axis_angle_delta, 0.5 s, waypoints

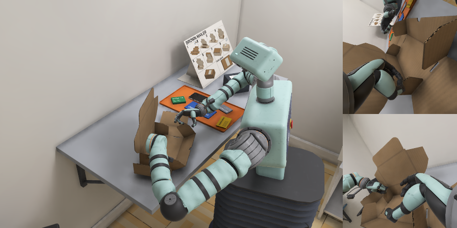R 390 -80 111, -8 98 -19, 99 11 13, 52, tips 14 0 102, 14 83 104, 4 47 92. L 477 126 61, 35 1 -94, -18 98 -6, 0, tips 12 -36 89, 16 -42 91, 6 -38 52. Base. Camera 26 1156 1098, 27 -77 -59, -94 -33 0

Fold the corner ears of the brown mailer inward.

right position: 0.1 0.0 0.0; rotation: -0.17 0.98 -0.08 0.1; gripper: 8.1; thumb: -0.2 -1.1 0.2; index: 0.3 0.6 0.1; middle: 0.0 4.3 1.4
left position: 0.2 0.1 -0.7; rotation: -0.01 1.00 -0.01 0.3; gripper: 0.0; thumb: 0.5 -1.4 -0.8; index: 0.3 1.3 -0.9; middle: 0.0 0.0 0.1
base: 0.0 0.0 0.0
